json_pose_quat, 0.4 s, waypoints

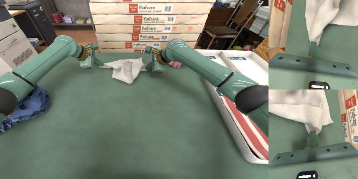R 724 -76 839, 48 43 -77, 85 0 53, 0. L 755 194 838, 48 -42 -77, -85 0 -53, 0. Base. Head 0 48. Camera 217 0 1213, 67 0 -74, 0 -100 0
{"right": {"position": [0.724, -0.076, 0.839], "rotation": [0.043, 0.621, 0.705, 0.340], "gripper": 0.000}, "left": {"position": [0.755, 0.194, 0.838], "rotation": [0.044, -0.622, 0.705, -0.338], "gripper": 0.000}, "base": [0.000, 0.000, 0.000], "head": [0.001, 0.836]}

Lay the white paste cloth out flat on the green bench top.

{"right": {"position": [0.719, -0.082, 0.836], "rotation": [0.043, 0.622, 0.706, 0.337]}, "left": {"position": [0.752, 0.199, 0.834], "rotation": [0.043, -0.623, 0.706, -0.334]}, "head": [0.000, 0.836]}
